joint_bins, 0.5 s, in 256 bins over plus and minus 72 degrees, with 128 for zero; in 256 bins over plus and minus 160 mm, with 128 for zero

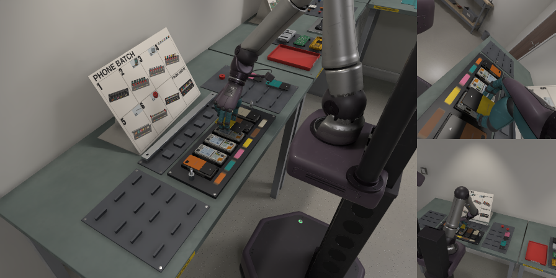R joints 24 25 16 122 42 49 -132, 386 56 54, 2 0 -100, 0 100 0, 40, tips 15 19 124, 24 74 125, 6 74 125, -10 43 56, -22 42 51. Torso joints 680. Camera 5 819 737, 39 -64 -67, -85 -52 0

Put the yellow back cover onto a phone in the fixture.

129 134 129 128 130 123 123 69 128 128 128 128 128 128 128 128 128 128 128 128 128 128 128 128
